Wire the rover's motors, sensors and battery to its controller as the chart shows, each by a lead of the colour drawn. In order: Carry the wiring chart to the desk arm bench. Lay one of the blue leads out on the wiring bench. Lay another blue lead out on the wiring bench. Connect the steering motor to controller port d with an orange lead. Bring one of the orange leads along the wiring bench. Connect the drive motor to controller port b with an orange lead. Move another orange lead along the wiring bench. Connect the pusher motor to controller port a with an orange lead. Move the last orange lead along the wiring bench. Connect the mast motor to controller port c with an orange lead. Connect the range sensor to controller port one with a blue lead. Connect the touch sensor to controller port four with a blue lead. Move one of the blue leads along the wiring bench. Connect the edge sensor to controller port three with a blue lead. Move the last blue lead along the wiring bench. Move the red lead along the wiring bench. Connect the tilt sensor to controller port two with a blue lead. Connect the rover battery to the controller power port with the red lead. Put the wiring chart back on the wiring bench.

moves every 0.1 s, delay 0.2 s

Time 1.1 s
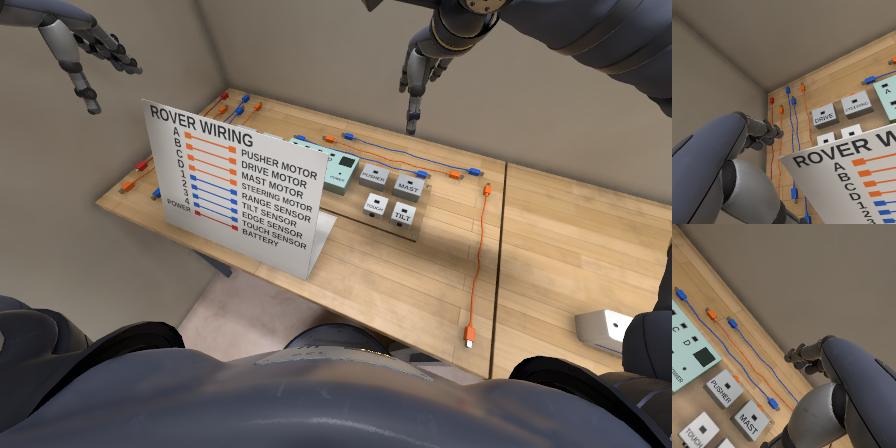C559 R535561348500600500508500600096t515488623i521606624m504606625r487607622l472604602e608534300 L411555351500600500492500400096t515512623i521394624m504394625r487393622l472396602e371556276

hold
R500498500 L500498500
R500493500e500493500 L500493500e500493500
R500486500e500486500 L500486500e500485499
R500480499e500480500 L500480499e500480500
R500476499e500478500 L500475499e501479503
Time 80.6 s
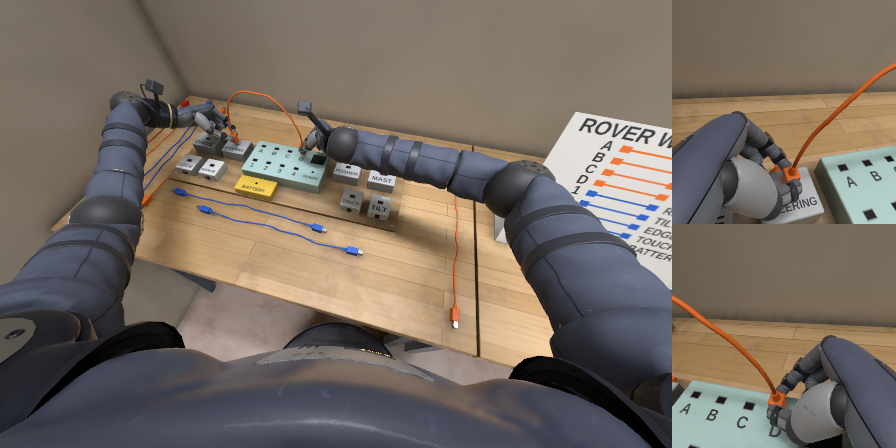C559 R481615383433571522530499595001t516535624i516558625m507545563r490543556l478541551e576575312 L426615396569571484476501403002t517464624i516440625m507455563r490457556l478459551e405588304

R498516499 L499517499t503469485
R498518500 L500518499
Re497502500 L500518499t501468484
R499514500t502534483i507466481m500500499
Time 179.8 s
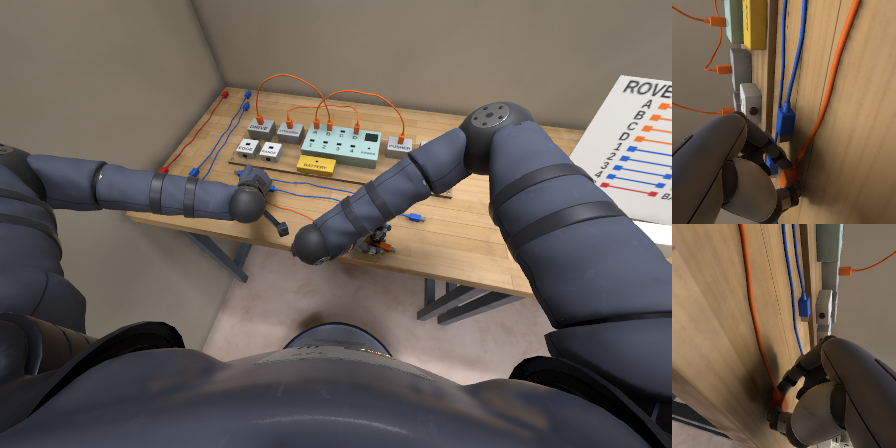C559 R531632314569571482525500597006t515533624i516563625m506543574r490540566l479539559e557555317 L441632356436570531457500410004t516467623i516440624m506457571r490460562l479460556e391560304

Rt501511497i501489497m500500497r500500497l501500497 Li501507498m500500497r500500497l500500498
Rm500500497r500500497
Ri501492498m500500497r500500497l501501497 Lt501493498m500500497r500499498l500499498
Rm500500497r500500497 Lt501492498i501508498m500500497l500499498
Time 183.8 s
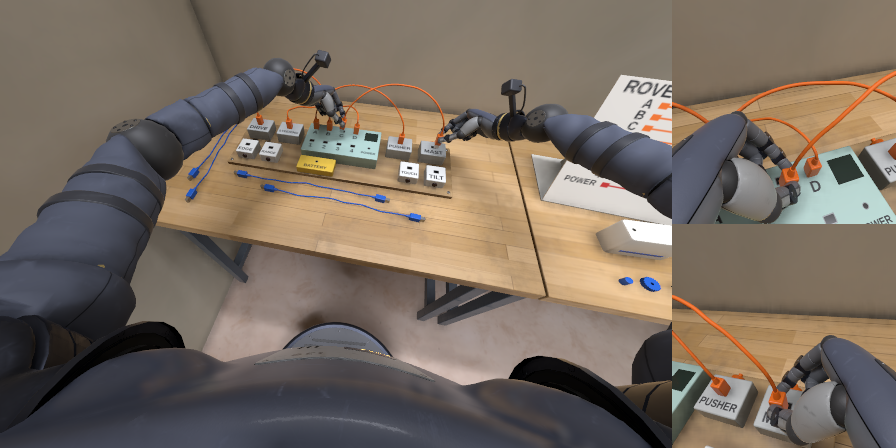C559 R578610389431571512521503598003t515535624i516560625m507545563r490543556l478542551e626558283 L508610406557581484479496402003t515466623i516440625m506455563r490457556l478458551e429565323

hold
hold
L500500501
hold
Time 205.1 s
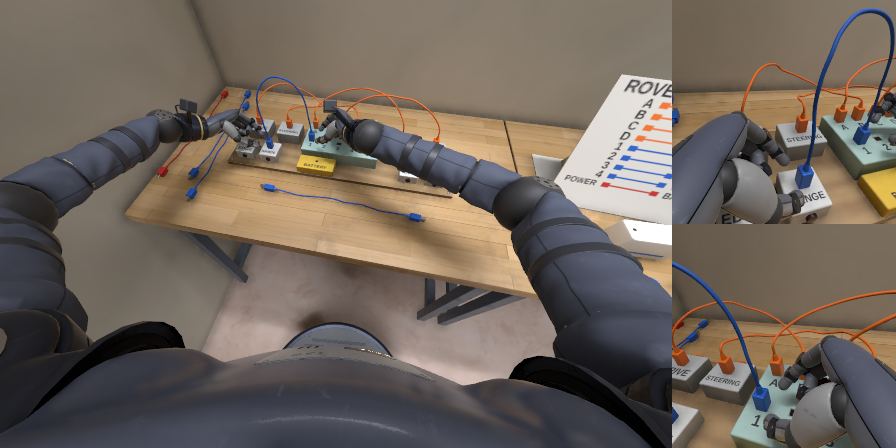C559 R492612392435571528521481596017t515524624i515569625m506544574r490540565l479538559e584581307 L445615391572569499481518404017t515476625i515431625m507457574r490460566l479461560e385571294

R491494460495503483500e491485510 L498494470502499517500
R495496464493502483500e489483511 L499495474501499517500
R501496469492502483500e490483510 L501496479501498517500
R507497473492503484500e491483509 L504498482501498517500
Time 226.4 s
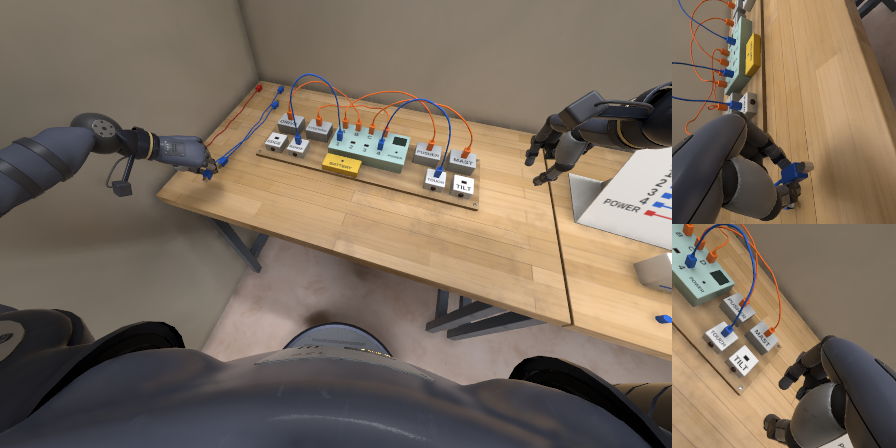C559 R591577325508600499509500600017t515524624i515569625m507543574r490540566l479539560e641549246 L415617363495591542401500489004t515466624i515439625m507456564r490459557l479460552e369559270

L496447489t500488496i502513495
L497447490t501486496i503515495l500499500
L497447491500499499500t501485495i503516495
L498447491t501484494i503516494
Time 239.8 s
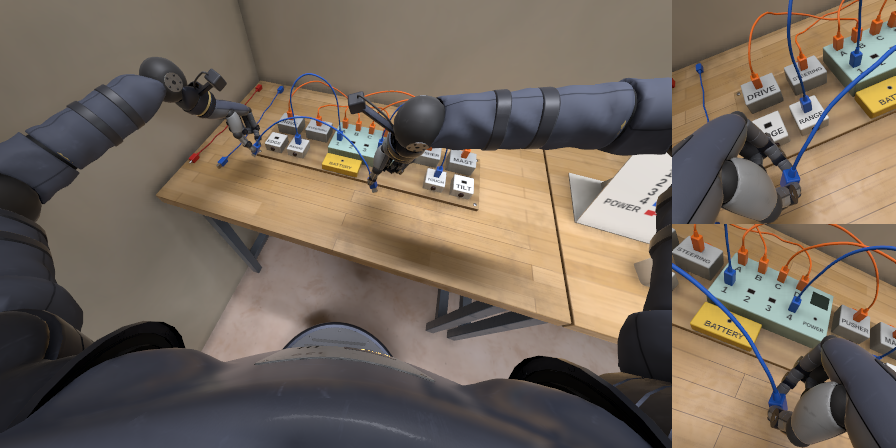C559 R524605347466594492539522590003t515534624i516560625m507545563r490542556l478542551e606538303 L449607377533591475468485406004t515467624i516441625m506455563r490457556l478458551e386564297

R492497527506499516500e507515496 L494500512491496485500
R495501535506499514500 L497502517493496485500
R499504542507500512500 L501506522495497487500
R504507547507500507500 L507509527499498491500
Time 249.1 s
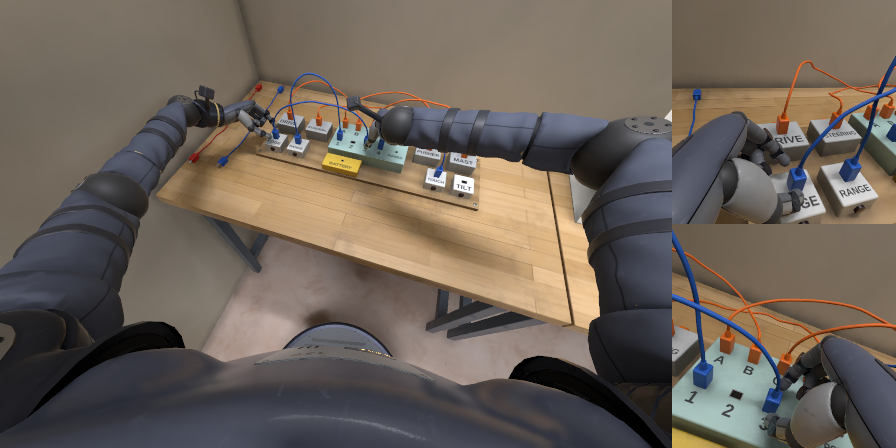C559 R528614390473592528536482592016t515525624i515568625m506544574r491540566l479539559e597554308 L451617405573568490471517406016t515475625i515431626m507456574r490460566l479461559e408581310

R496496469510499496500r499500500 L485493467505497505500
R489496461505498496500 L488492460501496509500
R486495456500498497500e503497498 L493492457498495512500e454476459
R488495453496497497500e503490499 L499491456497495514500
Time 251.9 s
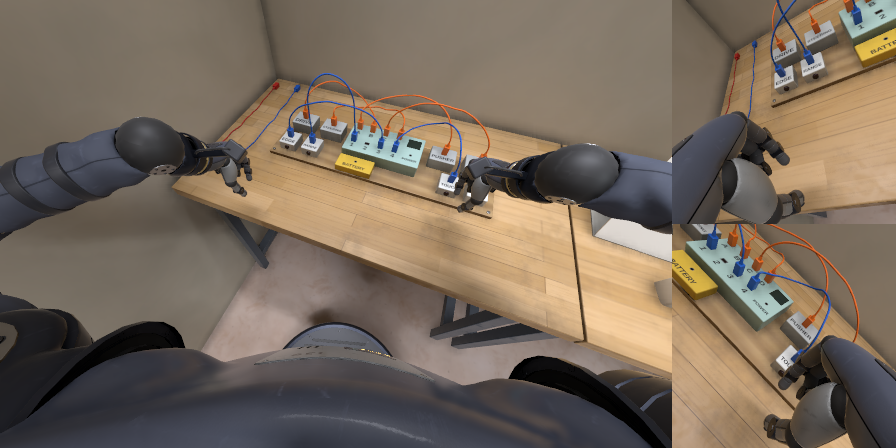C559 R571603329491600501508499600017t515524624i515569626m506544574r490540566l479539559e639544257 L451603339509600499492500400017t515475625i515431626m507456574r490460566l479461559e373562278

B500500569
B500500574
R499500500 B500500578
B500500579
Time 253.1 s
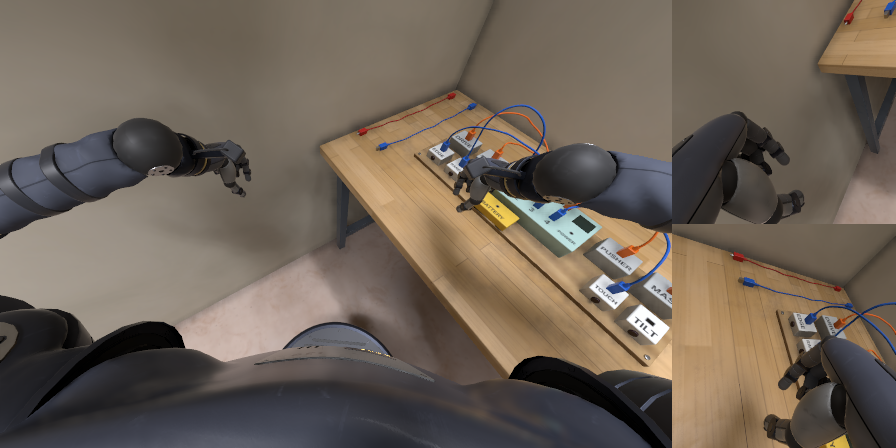C559 R571603329492600501508499600017t515524624i515569626m506544574r490540566l479539559e639544257 L451603339509600499492500400017t515475625i515431626m507456574r490460566l479461559e373562277

R501500500 B500500529
L501500501 B500500518
R501500499 B500500508
R502500499 L502499500
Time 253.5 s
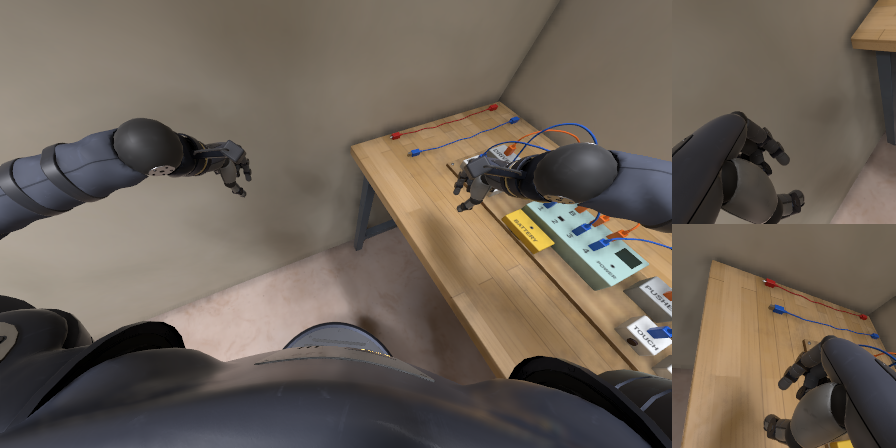C559 R571603329492600501508499600017t515524624i515569626m506544574r490540566l479539559e639544257 L451603339509600499492500400017t515475625i515431626m507456574r490460566l479461559e373562277

L501499500
hold
hold
R500501514500498499500 L500499503500500501500
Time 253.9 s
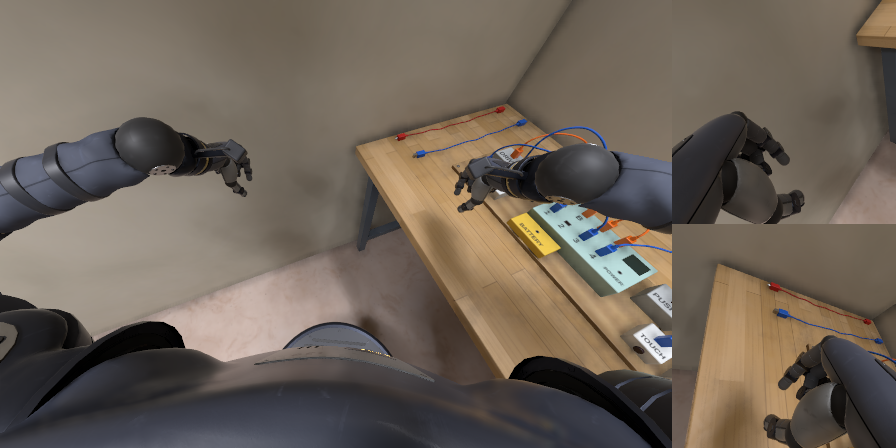C559 R571603329491600501508499600017t515524624i515569626m506544574r490540566l479539559e639544257 L451603339509600499492500400017t515475625i515431626m507456574r490460566l479461559e373562278

R500502529500495499500 L501499505500500502500
R500504540500493499500 L502499506500500503500
R501505546500492498500 L502498504500500503500
R501505548500492498500e487494530 L501498501501500504500
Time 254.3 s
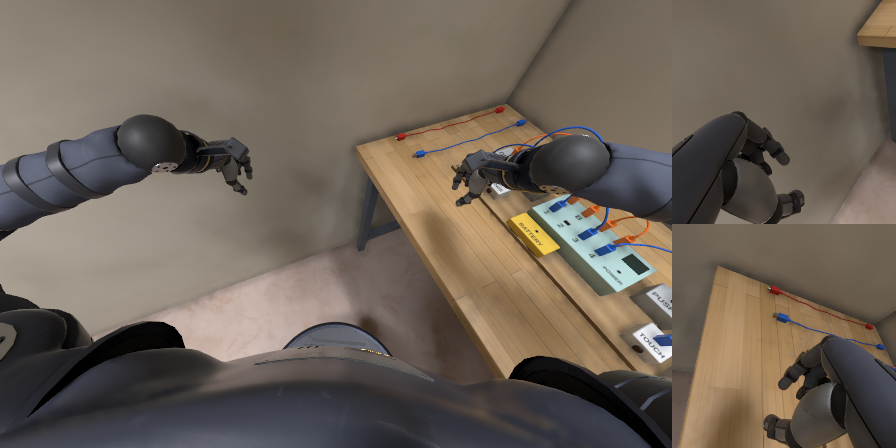C559 R571604335492600501505499600017t515524624i515569626m506544574r490540566l479539559e638543261 L451603341507600499492500400017t515475625i515431626m507456574r490460566l479461559e374563279

R500505548501492498500e483494533 L501498499501500504500
R500506549501492498500e482497532 L501498499500500504500
R501508549501492498500e480500532 L501498500500500503500
R501510549501492498500e478503532 L501498500500500503500
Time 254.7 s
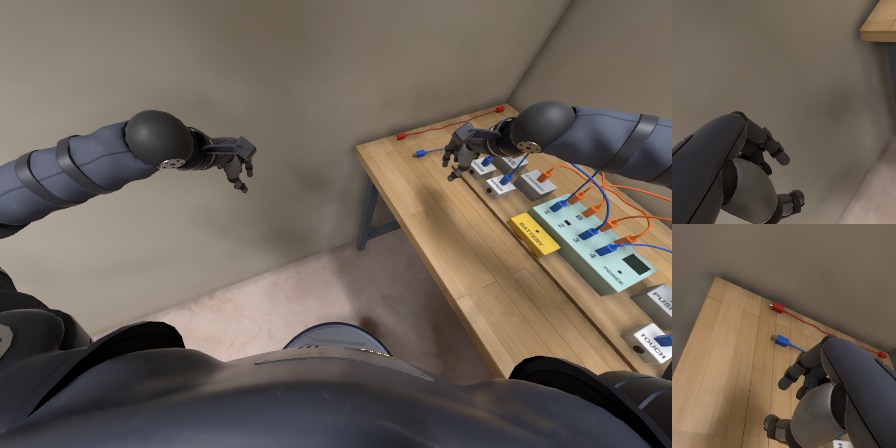C559 R572606355495600500493500600017t515524624i515569626m506544574r490540566l479539559e632541274 L452602341502600500491500400017t515475625i515431626m507456574r490460566l479461559e375564282

R501511548501492499500 L501498500500500504500
R501513547501492499500 L502499501500500504500
R501516545501492498500 L502498503501500504500
R501518539501493498500 L501498503501500503500
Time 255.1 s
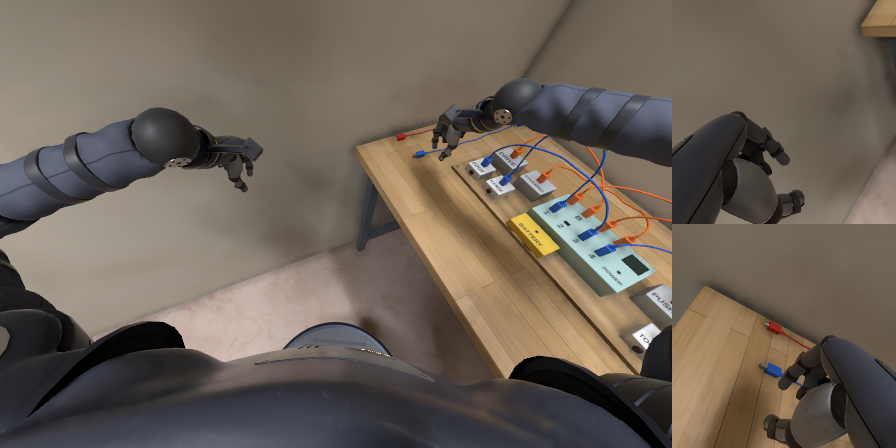C559 R572610377497600500481500598017t515524624i515569626m506544574r490540566l479539559e622543288 L452602341497600500492500400017t515475625i515431626m507456574r490460566l479461559e377564285

R500518530501495499500 L501499500500500502500
R500514517501497499500 L500500489
R501509508500498499500 L500500480500500501500
L499499484
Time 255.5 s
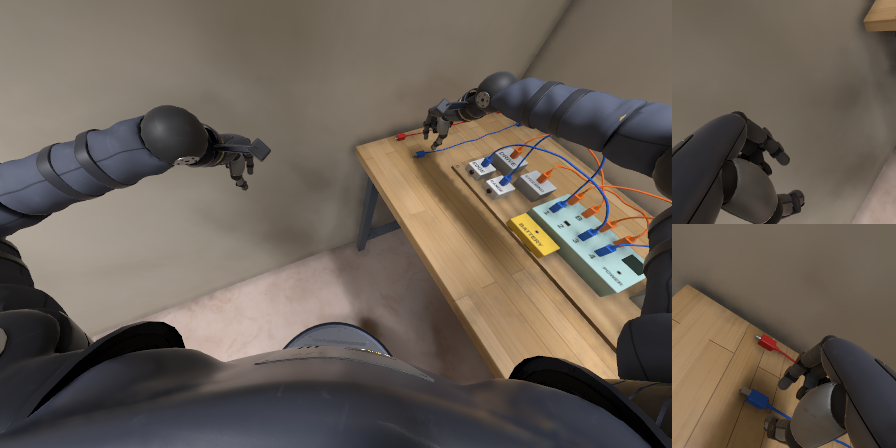C559 R572618393499600500471500596017t515524624i515569626m506544574r490540566l479539559e611550299 L453601342492600501492500400017t515475625i515431626m507456574r490460566l479461559e379565288

R500501500
R500501500
hold
R500502500t500504500i499497500
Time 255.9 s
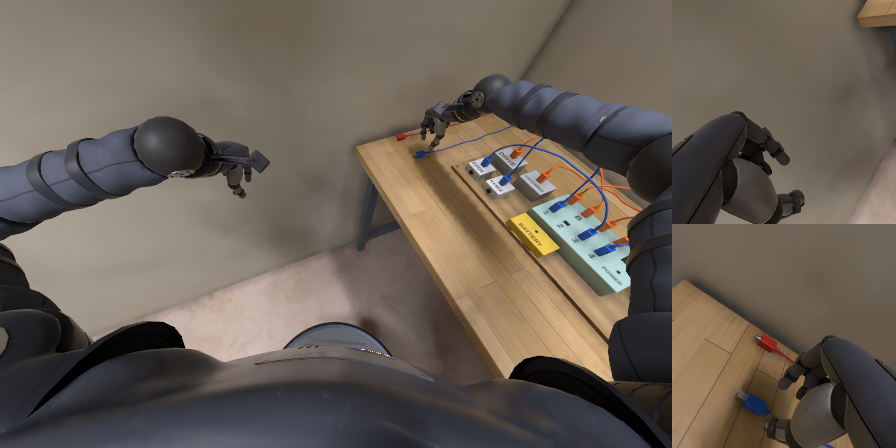C559 R572620396500600500469500595017t515524624i515569626m506544574r490540566l479539559e609552301 L452601337491600501492500400017t515475625i515431626m507456574r490460566l479461559e378564286

R500512500501500500500t500505499i500495499m500500499r500500499
R499523500t500503500i500497500m500499500r501500500e496510503
R499527500t501503499i501496499m500500499e495511503
R500522501t500500501i500501500m500500501e496511501
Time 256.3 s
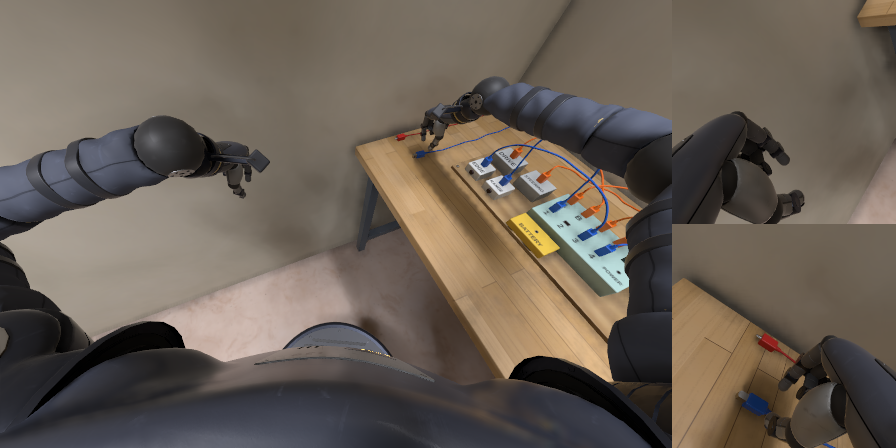C559 R572622396500600500469500595013t515527624i515566625m506544574r490540566l479539559e609554301 L452601337491600501492500400017t515475625i515431626m507456574r490460566l479461559e378564287

R500513500i500501500r499500500e497506501
Rt500499500
hold
Rt500505500i500497500
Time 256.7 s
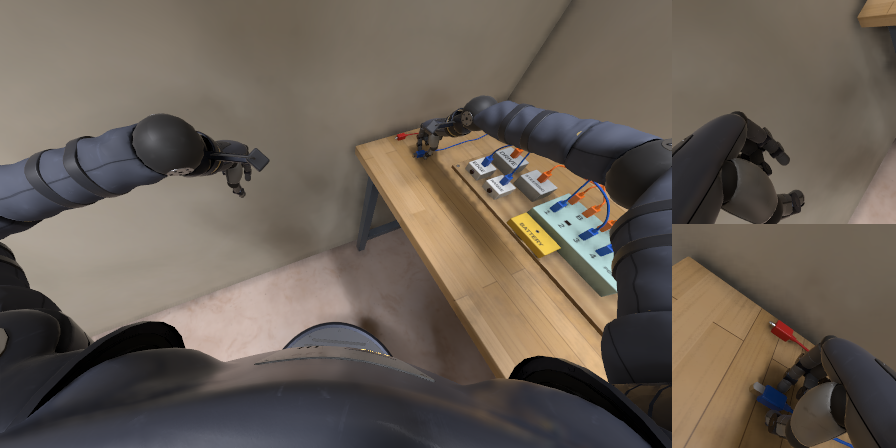C559 R572631396500600500469500595011t515528625i516565625m506543574r490540566l479539559e607557302 L452600337491600501492500400017t515475625i515431626m507456574r490460566l479461559e378564286

Ri500496500
hold
Rt500506500i500496500
Ri500496500
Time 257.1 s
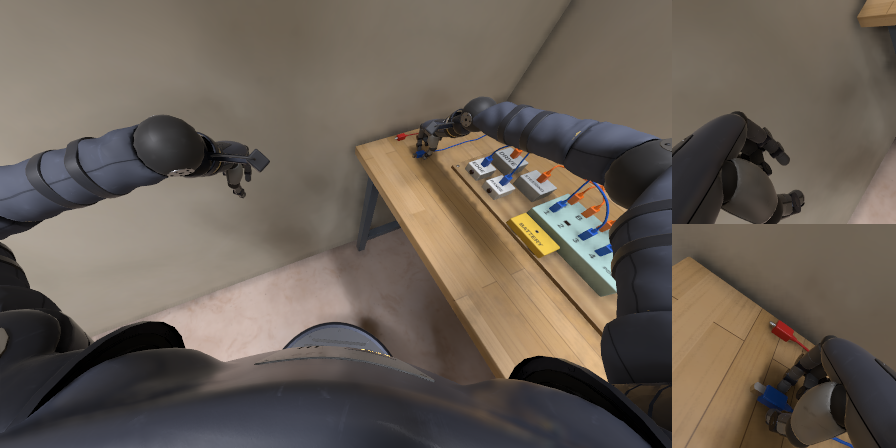C559 R572631396500600500469500595007t515531625i516563625m506543574r490540566l479539559e607557302 L452601337491600501492500400017t515475625i515431626m507456574r490460566l479461559e378564286

Rt500502499i500499500
Rt501506497i501495498m500500499r500500499l500500499
Rt501510496i501491497m500500497r500500497l500500498
Rt501512496i502489496l501500497
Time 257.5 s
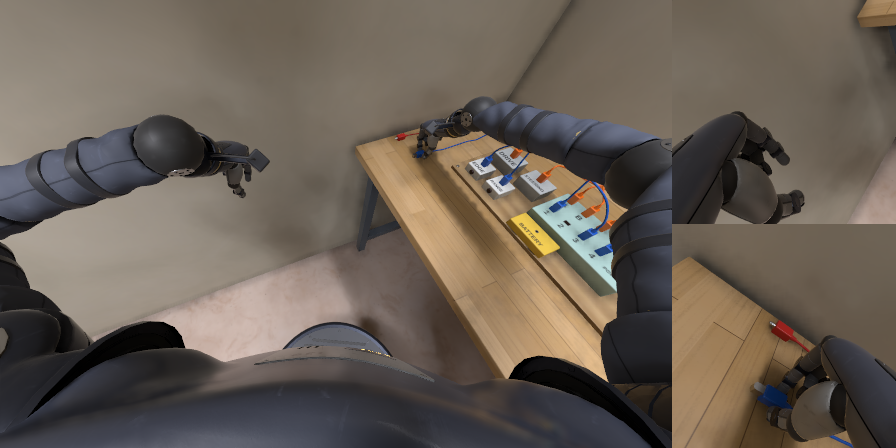C559 R572631396500600500469500595004t515533625i515562626m506543575r490540566l479539559e607557302 L452601337491600501492500400017t515475625i515431626m507456574r490460566l479461559e378564287

Rt501511497m500500497r500500497
Rm500500497r500500497l501501497
Rm500500497r500500497
Rm500500497r500500497l500500498
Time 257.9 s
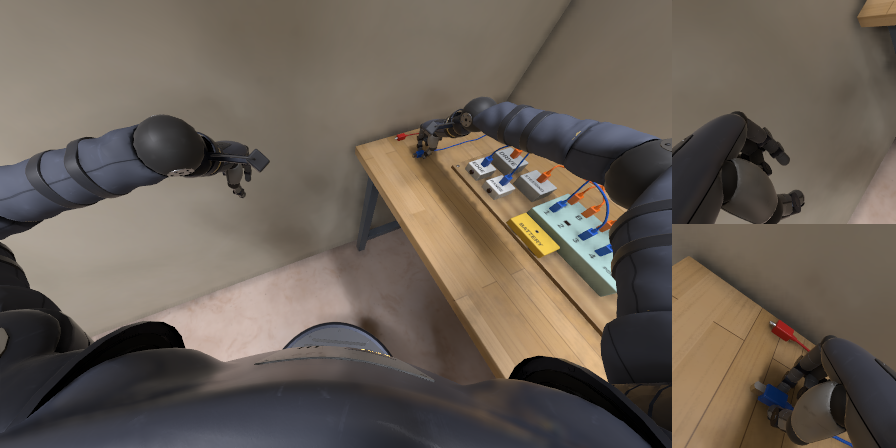C559 R572631396500600500469500595003t515534624i516560625m506543571r490540563l479539557e607557302 L452601337491600501492500400017t515475625i515431626m507456574r490460566l479461559e378564286

R499498500t501513496i501488496m500500497r500501497l500500498
R496488498t502516495i502485495m500500497l500500498
R492476496m500500497r500501498l500501498
R488464495m500500497r500501498
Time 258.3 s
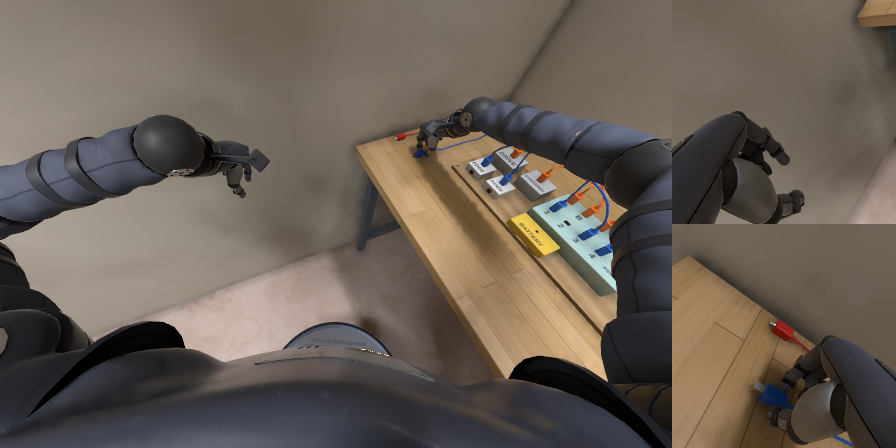C559 R572631396500600500469500595003t515535624i516560625m506544568r490540559l479540554e607557302 L452601337491600501492500400017t515475625i515431626m507456574r490460566l479461559e378564286

R485457494i502484494l500501499
R483452493500499500500e504471496
R481451492m500501499r500501499l500501499
R479450491500499500500
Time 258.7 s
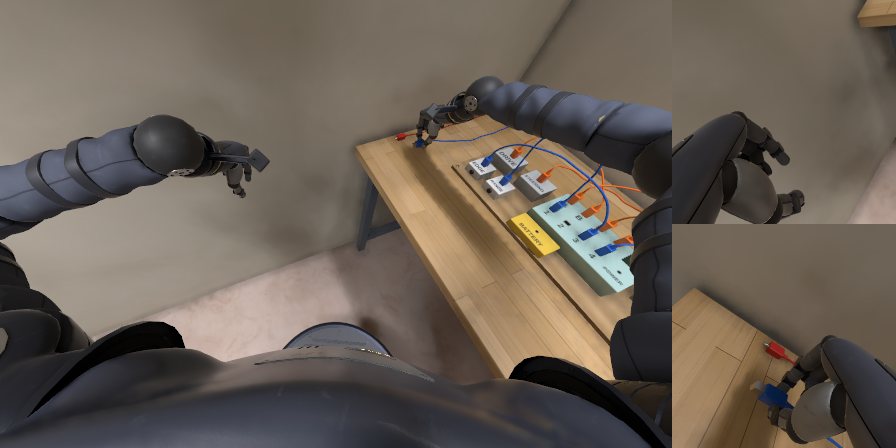C559 R567617394500600501469499595002t515535624i516561625m507544564r490541557l478541552e609549301 L452601337491600501492500400017t515475625i515431626m507456574r490460566l479461559e378564286

R479451491500498500500
R479451491e496475498
R479452491499498500500e493473499
R478451490499498500500
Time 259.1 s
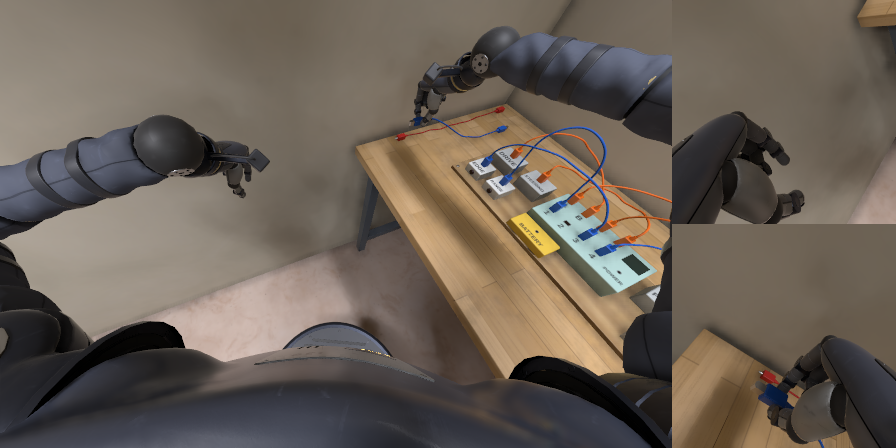C559 R559596390500600501467499594003t515535624i516561625m507545563r490542556l478542551e610538300 L452601337491600501492500400017t515475625i515431626m507456574r490460566l479461559e378564286

R479451489499497500500
R481453484500495500500
R484455479500493500500
R490458470500490500500e507482487
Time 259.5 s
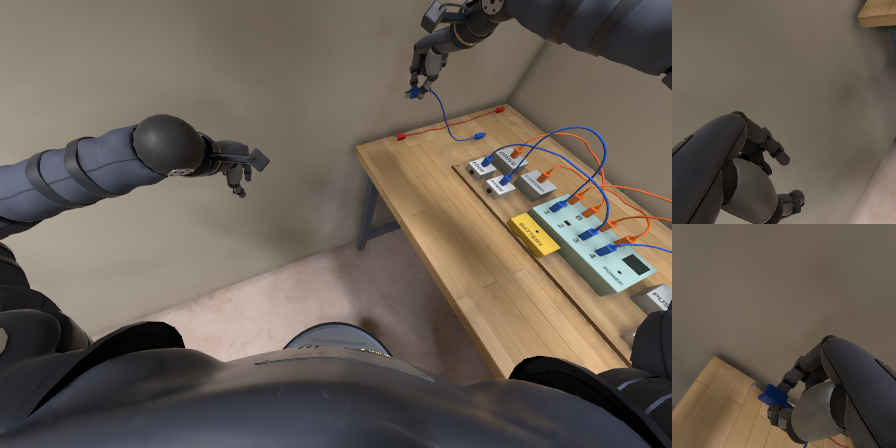C559 R549574386500600501464500593003t515535624i516561625m507545563r490542556l478542551e607527299 L452601337491600501492500400017t515475625i515431626m507456574r490460566l479461559e378564287

R496464462500487500500e515487482
R504473456499484500500e523495477
R511483453499482500500e527502475
R516492452499481501500e530509472
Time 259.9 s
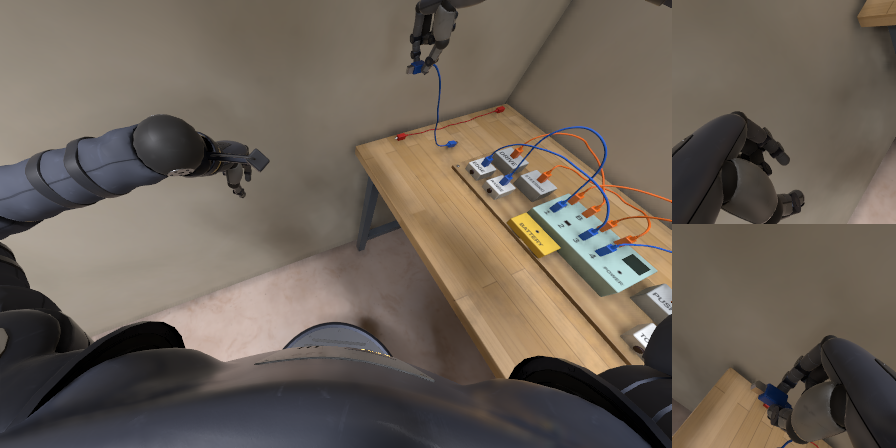C559 R545556373501600501451499587003t515535624i516561625m507545563r490542556l478542551e610520293 L452601337491600501492500400017t515475625i515431626m507456574r490460566l479461559e378564286

R520499452499481500500
R522503452499481500500
R523506452499481500500
R525510453499482500500
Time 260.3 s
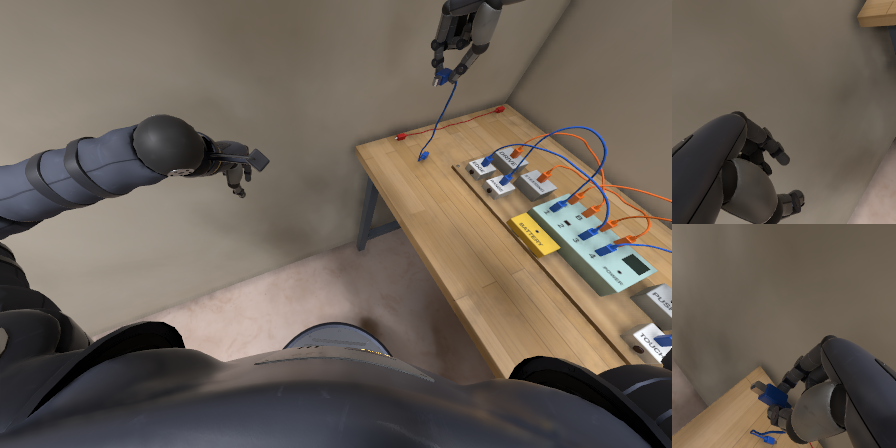C559 R550551353500600501429499571003t515535624i516561625m507545563r490542556l478542551e623523281 L452601337491600501492500400017t515475625i515431626m507456574r490460566l479461559e378564286

R526512454499482500500e523519464
R526515454499482500500e520518462
R527516455499483500500
R528518457499484500500
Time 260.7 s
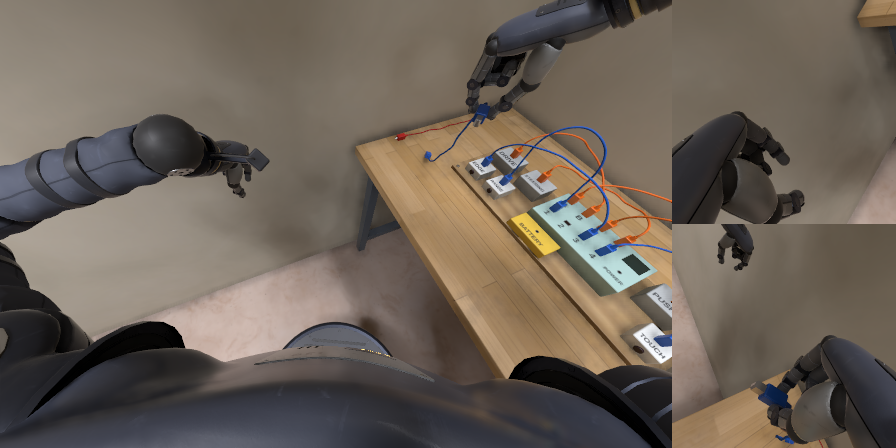C559 R561555332500600502413499549003t515535624i516561625m507545563r490542556l478542551e634532267 L452601337491600501492500400017t515475625i515431626m507456574r490460566l479461559e378564286

R529521458499484500500
R529523459499484500500
R529524461499485500500
R529526462499486500500
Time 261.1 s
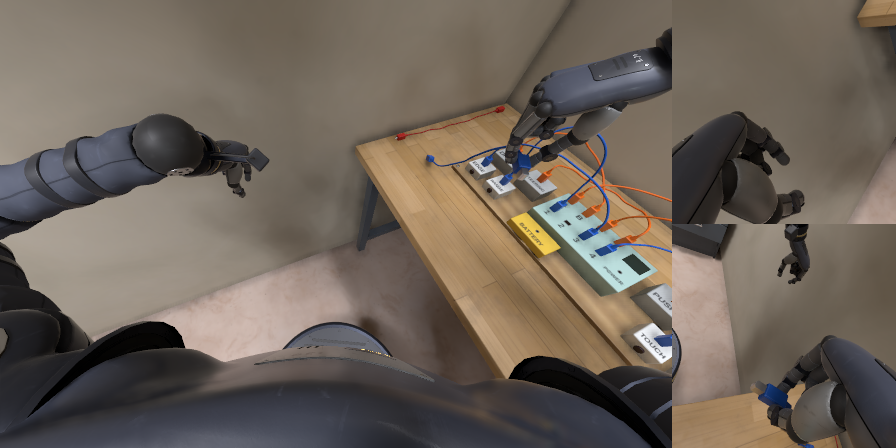C559 R573562313500600502403500526003t515535624i516561625m507545563r490542556l478542551e640540249 L452600337491600501492500400017t515475625i515431626m507456574r490460566l479461559e378564286

R529527462499486500500
R529528462499487500500
R529529462499487499500
R528530463499488499500t501515495i503484494r499501499
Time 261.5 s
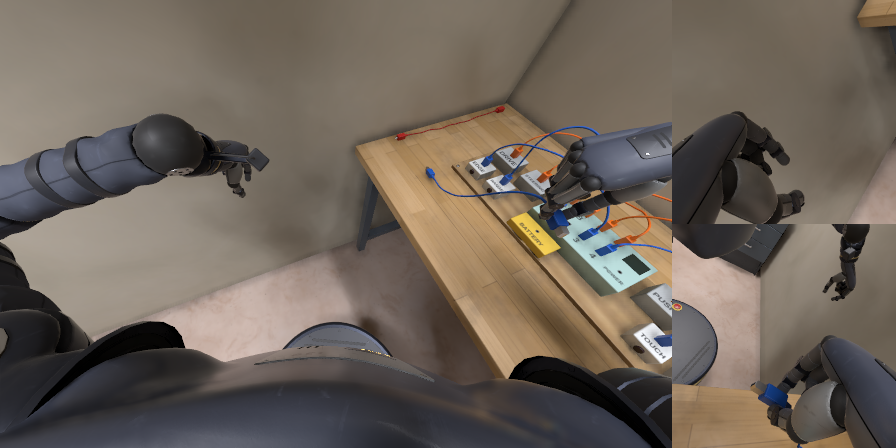C559 R585573296500600502400500504003t515535624i516561625m507545563r490542556l478542551e642548231 L452600337491600501492500400017t515475625i515431626m507456574r490460566l479461559e378564286

R527531464499488500500e491513462
R526532465499489500500e489513465
R525533466499490499500e488510466
R524535467499491499500e487506468
